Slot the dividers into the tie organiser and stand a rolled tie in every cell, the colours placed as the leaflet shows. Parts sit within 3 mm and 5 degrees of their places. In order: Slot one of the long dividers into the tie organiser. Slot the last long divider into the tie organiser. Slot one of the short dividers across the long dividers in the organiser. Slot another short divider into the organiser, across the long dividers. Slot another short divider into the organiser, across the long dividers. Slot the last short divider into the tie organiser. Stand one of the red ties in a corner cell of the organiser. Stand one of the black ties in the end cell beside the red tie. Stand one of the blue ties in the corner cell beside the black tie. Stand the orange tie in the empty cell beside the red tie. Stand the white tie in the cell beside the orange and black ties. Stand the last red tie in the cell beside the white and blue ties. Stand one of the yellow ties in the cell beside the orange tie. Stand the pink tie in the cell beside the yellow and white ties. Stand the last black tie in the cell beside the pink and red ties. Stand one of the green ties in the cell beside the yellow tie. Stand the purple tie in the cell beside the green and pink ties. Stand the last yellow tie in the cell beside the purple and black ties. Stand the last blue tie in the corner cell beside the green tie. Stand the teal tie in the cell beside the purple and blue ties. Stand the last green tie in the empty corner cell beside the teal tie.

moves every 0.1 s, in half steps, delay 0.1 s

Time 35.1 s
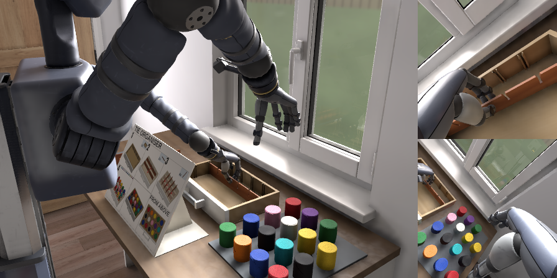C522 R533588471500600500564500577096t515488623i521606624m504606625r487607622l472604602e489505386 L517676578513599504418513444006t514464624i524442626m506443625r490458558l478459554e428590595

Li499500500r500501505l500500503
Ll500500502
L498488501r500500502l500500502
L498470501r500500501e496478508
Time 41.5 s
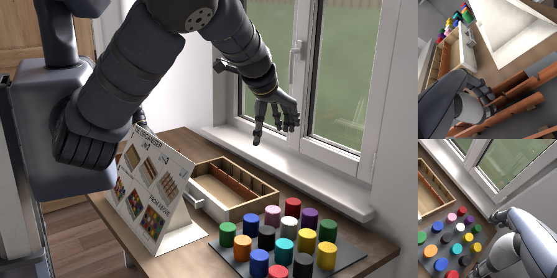C522 R532587471500600500564500577096t515488623i521606624m504606625r487607622l472604602e488505386 L429674624501600499441501581005t515464625i523442626m506445624r490460566l478461559e383573601

L499508503
L499506503m501495503
L497506502m501495503
hold
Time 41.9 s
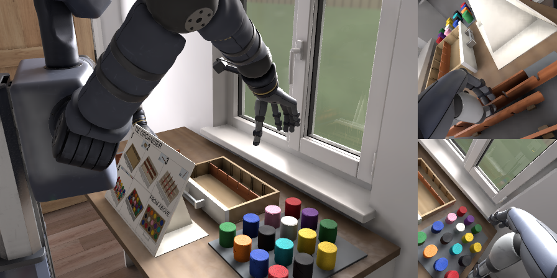C522 R532588471500600500564500577096t515488623i521606624m504606625r487607622l472604602e488505386 L429674624501600500441501581005t515463625i523443626m506444625r490460566l478461559e383573601

L498508501m500495502
L498510501
L500512500
L500512500
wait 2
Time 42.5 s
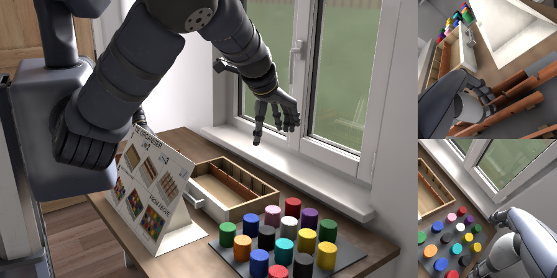C522 R532587471500600500564500577096t515488623i521606624m504606625r487607622l472604602e488505386 L428674624502600499441501581005t515463625i523443626m506444625r490460566l478461559e383573601

L500510500
L500508500
L500504500
L500500500
L500498500498500501500
L500498500497500499500m500496501
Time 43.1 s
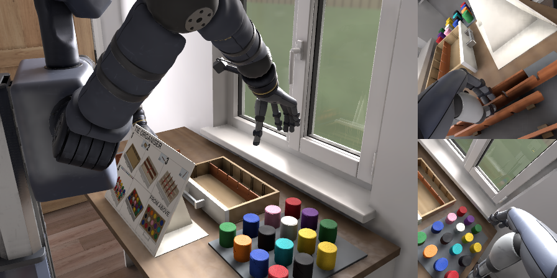C522 R532588471500600500564500577096t515488623i521606624m504606625r487607622l472604602e488505386 L428673624501600500441501581005t515463625i523443626m506443626r490460566l478461559e382573601

L500498500495500496500m500497500
L498500501491500494500m500498500
L498502504491500494500
L498504504491500494500m500502500
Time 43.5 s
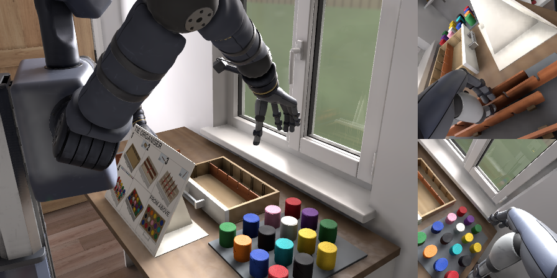C522 R533587471500600500564500577096t515488623i521606624m504606625r487607622l472604602e488505386 L428673624504600495441506581007t515463625i523443626m506440626r490460566l478461559e384574601

L499504503m500503499
L500506500m500503499
L499506498
L500506500
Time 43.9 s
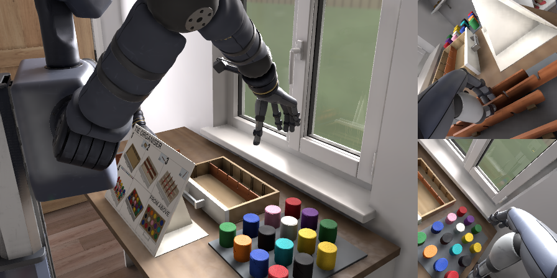C522 R533587471500600500564500577096t515488623i521606624m504606625r487607622l472604602e488505386 L428674625507599491442511580005t515463625i523443626m506442626r490460566l478461559e386576601

hold
hold
hold
hold
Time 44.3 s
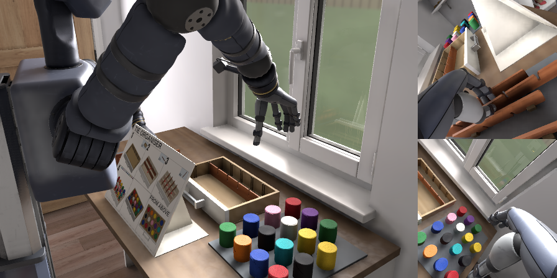C522 R533587471500600500564500577096t515488623i521606624m504606625r487607622l472604602e488505386 L428674624507599491442511580005t515463625i523443626m506443625r490460566l478461559e387577601

Lt500494500i500506500m500505500
hold
Lt500496499i500506499m500502500
Lt501483493i498508496m499506496r500500499l500500499
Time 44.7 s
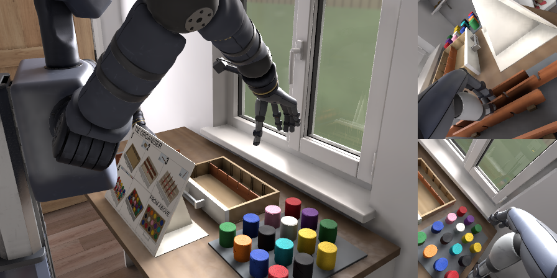C522 R533588471500600500564500577096t515488623i521606624m504606625r487607622l472604602e488505386 L428674624507599491442512580001t515462626i524446626m506446626r490460566l478461559e387577601

L500506500t504467483i496515492m499513492r500500497l500500497e492506496
Lt506457474i495520489m498518488l501500497
Lt506460476r500500497
Lr500500497l501499498
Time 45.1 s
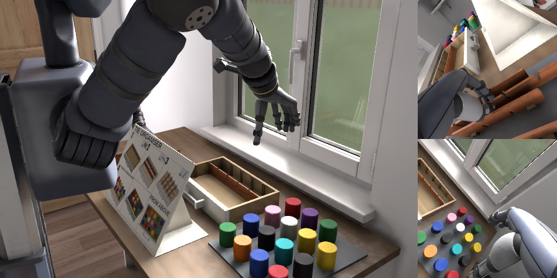C522 R533587471500600500564500577096t515488623i521606624m504606625r487607622l472604602e488505386 L428675625507599491442511580000t515459624i523447625m508447624r490460563l479461557e386577601

Lm497518489l501499498
L500502500r500500497l500500498
Ll500500498
L500498500r500499497l500500498
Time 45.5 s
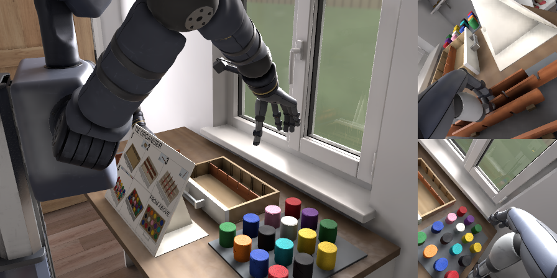C522 R533588471500600500564500577096t515488623i521606624m504606625r487607622l472604602e489505386 L428675624507599491442511581000t515459624i523447625m507446624r490460560l479460554e386577601

L499492498
L500480500r500499498l500499498
L501468502
L504462502
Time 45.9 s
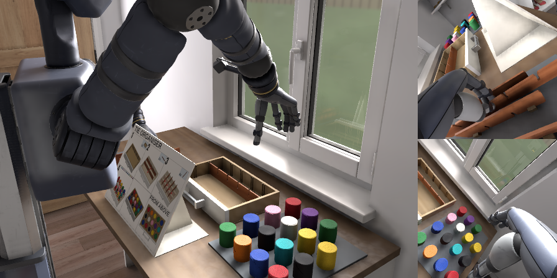C522 R533588471500600500564500577096t515488623i521606624m504606625r487607622l472604602e489505386 L428672625506599491442511581000t515459624i523447625m507446624r490459557l479459552e384576601

L508464502r500499499l500499499
L507464503
L507464503
L507462503
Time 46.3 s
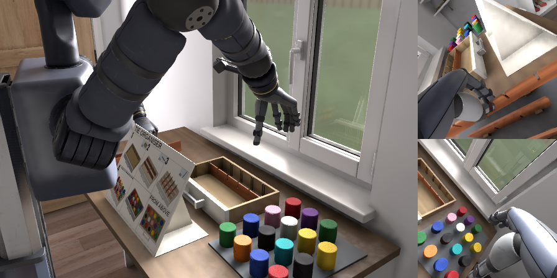C522 R533588471500600500564500577096t515488623i521606624m504606625r487607622l472604602e488505386 L429664625506599491442511581000t515459624i523447625m507446624r490458556l478458551e380572600

L507462503
L505468504
L506474501
L504484499
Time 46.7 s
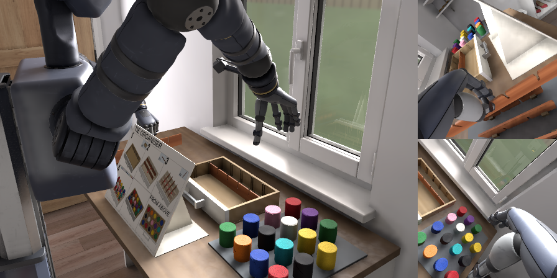C522 R533587471500600500564500577096t515488623i521606624m504606625r487607622l472604602e488505386 L431656626506599491442511581000t515459624i523447625m507446624r490458556l478458551e377570600

hold
hold
hold
L522498500500498500500
L543496500500494500500
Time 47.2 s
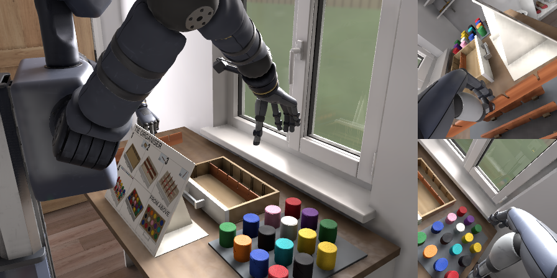C522 R533588471500600500564500577096t515488623i521606624m504606625r487607622l472604602e488505386 L431655626506599491442511581000t515459624i523447625m507446624r490458556l478458551e377569600

L558494500500490500500
L567492499500486500500
L570492496501484502500
L569492495501484502500
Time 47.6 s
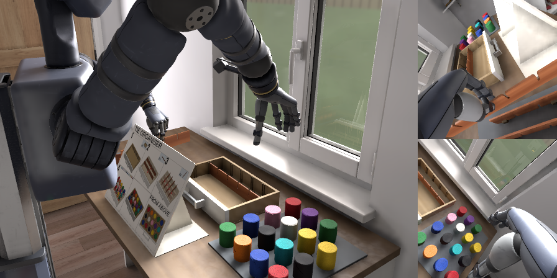C522 R533588471500600500564500577096t515488623i521606624m504606625r487607622l472604602e488505386 L443654626507599492436511576000t515459624i523447625m507446624r490458556l478458551e381571601

L568492490500484500500
L564496484500480500500
L557496477500476500500
L550494471500472500500
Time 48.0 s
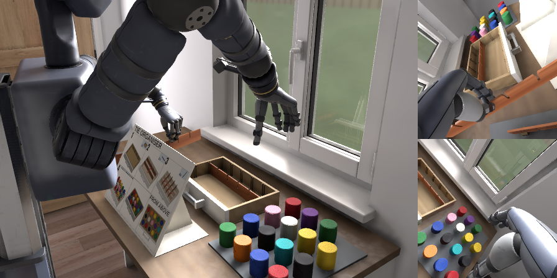C522 R533588471500600500564500577096t515488623i521606624m504606625r487607622l472604602e488505386 L458652624507599492426510567000t515459624i523447625m507446624r490458556l478458551e386573602

L545494467502470499500
L546496464502470499500
L544498465500470500500
L543500467501468502500
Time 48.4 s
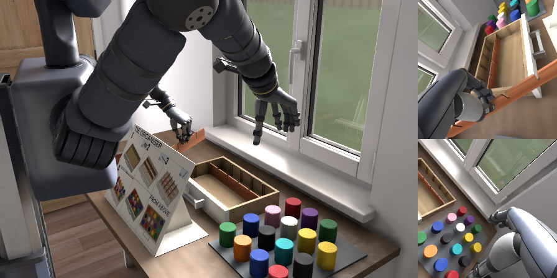C522 R532587471500600500564500577096t515488623i521606624m504606625r487607622l472604602e489505386 L469652617508600495413509549000t515459624i523447625m507446624r490458556l478458551e384571601

L541500468501468502500
L543496467500470500500
L543496467500470500500
L542500465500470500500e518494505
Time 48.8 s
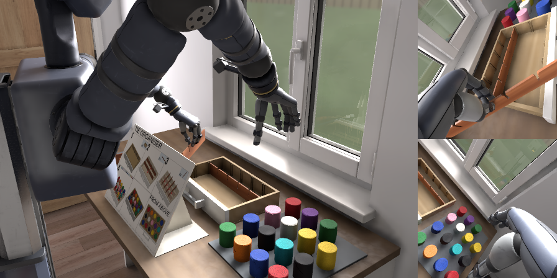C522 R533588471500600500564500577096t515488623i521606624m504606625r487607622l472604602e489505386 L479651610508600497404508527000t515459624i523447625m507446624r490458556l478458551e384571601

L539500462498470501500
L538498460498470501500
L531500457501472502500
L529498454501472502500
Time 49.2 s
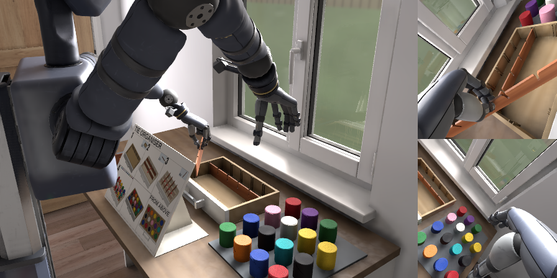C522 R533588471500600500564500577096t515488623i521606624m504606625r487607622l472604602e489504386 L487652601507600498400507505000t515459624i523447625m507446624r490458556l478458551e389571602

L526502449500470500500
L526504446500470500500
L528504445500470500500
L529504442501468502500
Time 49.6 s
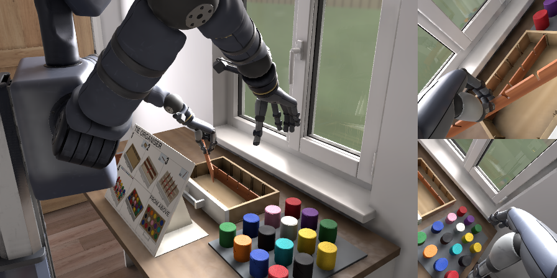C522 R533588471500600500564500577096t515488623i521606624m504606625r487607622l472604602e489504386 L493652590507600500402506484000t515459624i523447625m507447624r490458556l478458551e394573603

L528504441501468502500
L526504442500468500500
L522510447500470500500
L519514453500472500500
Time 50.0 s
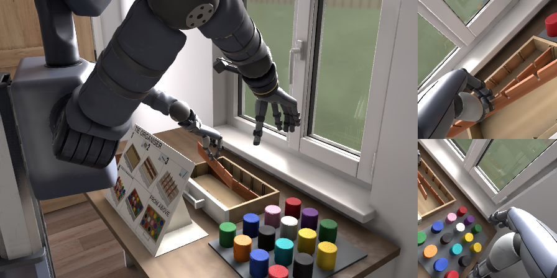C522 R533588471500600500564500577096t515488623i521606624m504606625r487607622l472604602e489504386 L499653577506600501408506461000t515459624i523447625m507447624r490458556l478458551e406579602

L512520463501480502500
L504526473
L500522486500498500500
L499510496
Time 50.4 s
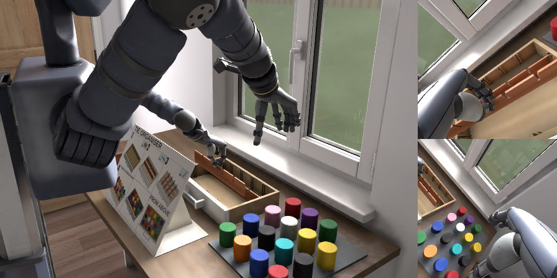C522 R533588471500600500564500577096t515488623i521606624m504606625r487607622l472604602e489504386 L502657569505600503415506448000t515459624i523447625m507447624r490458556l478458551e415586600

L499502498
hold
hold
Le504490502
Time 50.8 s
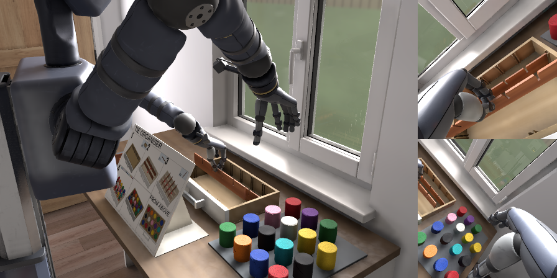C522 R533588471500600500564500577096t515488623i521606624m504606625r487607622l472604602e489504386 L502659568505600502415506447000t515459624i523447625m507447624r490458556l478458551e416587599

Le512476504
Le519466504
Le522462504
Le523462502
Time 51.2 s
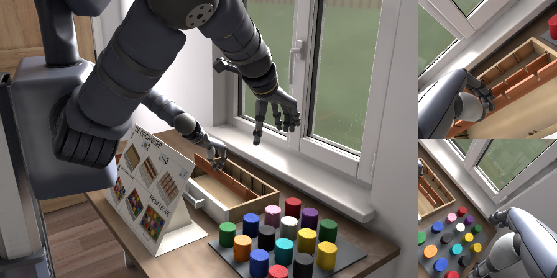C522 R533588471500600500564500577096t515488623i521606624m504606625r487607622l472604602e489504386 L502659568505600503415506448000t515459624i523447625m507447624r490458556l478458551e418582600

Le522464500
Le525462498
Le527462497
Le524464496
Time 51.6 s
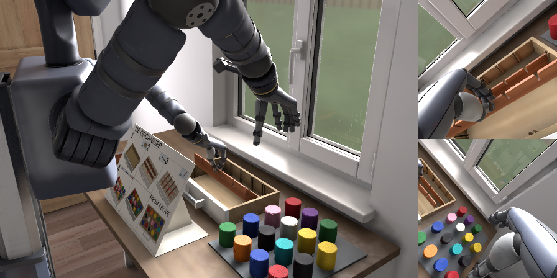C522 R533588471500600500564500577096t515488623i521606624m504606625r487607622l472604602e489504386 L502659568505600503415506447000t515459624i523447625m507447624r490458556l478458551e423574600

Re501506497
Le506492498
L498500501
hold
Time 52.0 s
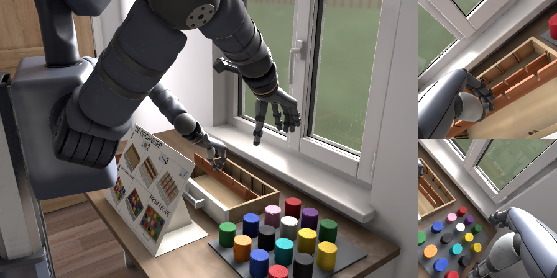C522 R533587471500600500564500577096t515488623i521606624m504606625r487607622l472604602e489504386 L502659568505600503415506447000t515459624i523447625m507447624r490458556l478458551e426569599

Lt507461476i496519490m498519488r499499500
hold
L499502498
L499506498e496514501
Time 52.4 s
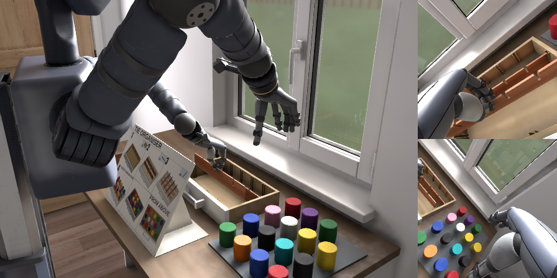C522 R533588471500600500564500577096t515488623i521606624m504606625r487607622l472604602e489504386 L502659569505600503415506447000t515459624i524447625m506446624r489457556l478458551e426569599

L500510500i495518491e496518501
L501512502e497516499
L503512501
L500514500i497522490m499518489
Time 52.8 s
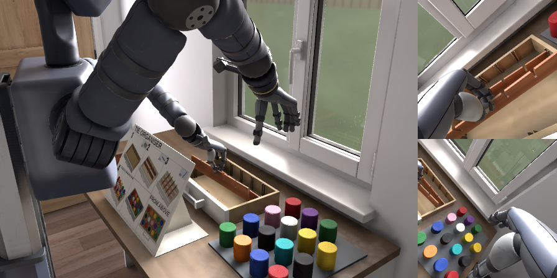C522 R533587471500600500564500577096t515488623i521606624m504606625r487607622l472604602e489505386 L502661569505600503415506447000t515458624i522445626m506447624r489457556l478458551e426572599

L500514500
L500512500
L498512501
L498512501
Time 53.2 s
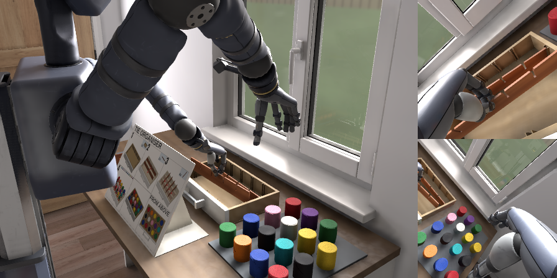C522 R533588471500600500564500577096t515488623i521606624m504606625r487607622l472604602e489504386 L502664569505600502415506447000t515458624i522445626m506447624r489457556l478458551e426574599

L500512500
L498512501
L498512501
L498510501t506463477i496522488
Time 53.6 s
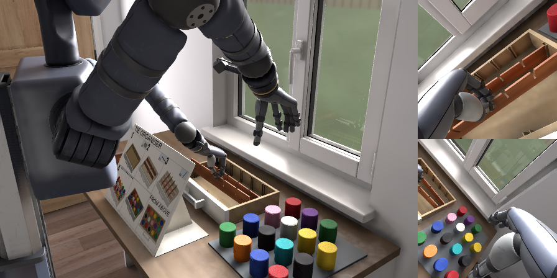C522 R533588471500600500564500577096t515488623i521606624m504606625r487607622l472604602e489504386 L502667568505600502415506448000t516458624i522445626m506447624r489457556l478458551e427575598

hold
hold
Lt505462477i494519491
hold
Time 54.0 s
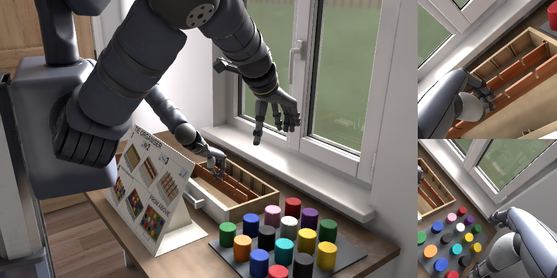C522 R533588471500600500564500577096t515488623i521606624m504606625r487607622l472604602e489504386 L502668569505600503415506447000t516459624i525446625m506447624r489457556l478458551e427576598

hold
Li492518492
L501498497
Li493520490
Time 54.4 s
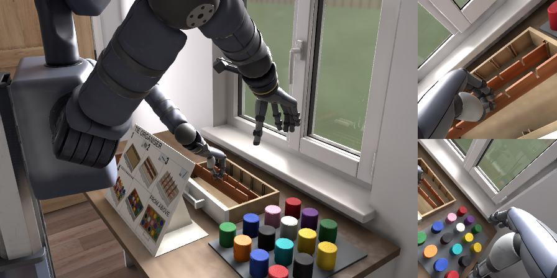C522 R533588471500600500564500577096t515488623i521606624m504606625r487607622l472604602e489504386 L502668569505600503415506447000t517458624i524445626m506447624r489457556l478458551e427576598

Lt504463478i496525488m499517490
hold
hold
Lt502463478i494523489
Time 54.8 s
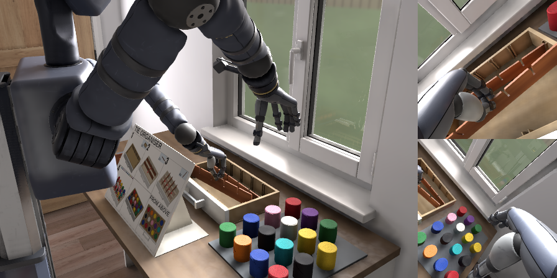C522 R533588471500600500564500577096t515488623i521606624m504606625r487607622l472604602e489504386 L502668568505600502415506447000t518458624i524445626m506447624r489457556l478458551e427576598

L500502500
L499506498
L499512498
L502514499
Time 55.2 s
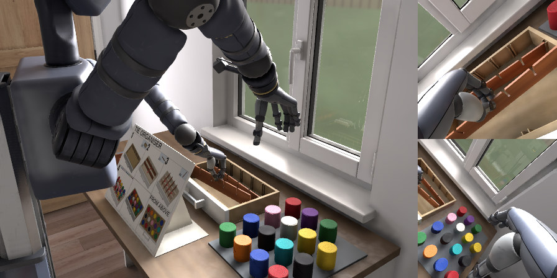C522 R533588471500600500564500577096t515488623i521606624m504606625r487607622l472604602e489504386 L502669569505600503415506447000t517458624i525445626m507447624r489457556l478458551e427577598

L501514497497502499500
L501514497
L502516496
L503516493
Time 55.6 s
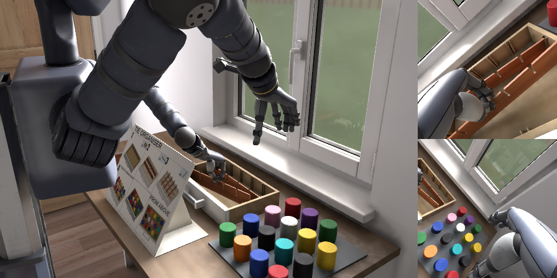C522 R532587471500600500564500577096t515488623i521606624m504606625r487607622l472604602e489504386 L502672569506600501415506448000t517458624i525446626m507447625r489457556l478458551e427578598

L502512496499500498500
L501508494
hold
hold
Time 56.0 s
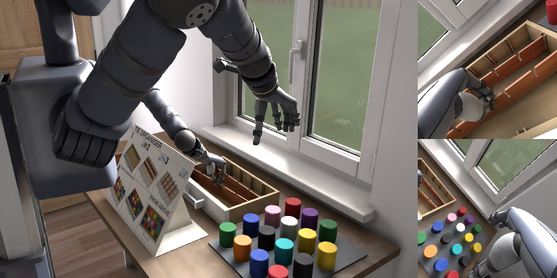C522 R532587471500600500564500577096t515488623i521606624m504606625r487607622l472604602e489504386 L502674569506600501415506448000t517458624i525446626m507447625r489457556l478458551e428580597

hold
Lt500480491i496511495m499509495
Lt501500500i500501500m500501500
Lt500501500i500499500m500499500
Lt500502500i501497500m500497500
